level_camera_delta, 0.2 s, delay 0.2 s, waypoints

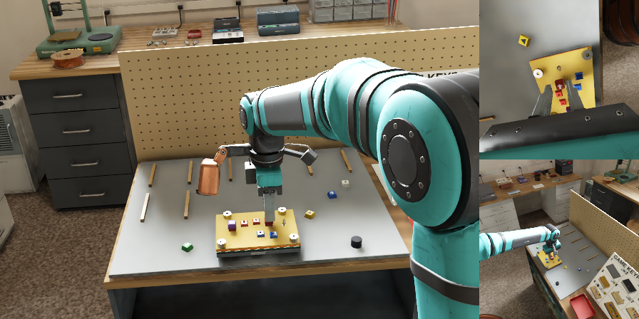R 23 605 860, 0 100 0, 4 0 -100, 27. Base. Camera 1412, -3 49 87, 100 6 0

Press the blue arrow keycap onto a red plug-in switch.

R502496502500498500502 B500500500
